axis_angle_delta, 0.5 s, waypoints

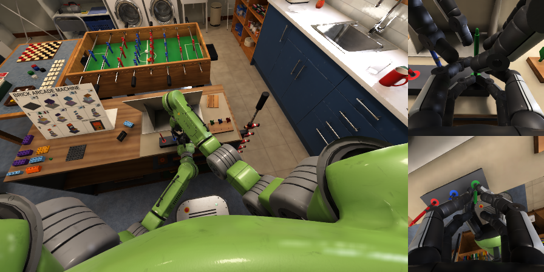R 506 45 887, 0 0 -100, -35 -94 0, 15, tips 18 -15 147, 18 15 147, -18 15 146, -18 -15 147. L 513 39 830, 94 2 -34, 2 -100 0, 3, tips 18 9 147, 18 -10 147, -18 -7 146, -18 6 146. Base. Camera 98 -10 1550, 49 -8 -87, -16 -99 0

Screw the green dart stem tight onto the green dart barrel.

right position: 0.5 -1.9 0.0; rotation: 0.00 0.00 1.00 66.0; gripper: 1.4; index: 0.0 -0.1 -0.1; middle: 0.0 0.0 0.0; ring: 0.0 0.1 0.0
left position: 0.0 0.0 0.1; rotation: -0.49 0.05 0.87 0.2; gripper: 0.0; thumb: 0.0 -0.6 -0.2; index: 0.0 0.8 -0.3; middle: 0.0 0.5 -0.2; ring: 0.0 -0.5 -0.3
base: 0.0 0.0 0.0
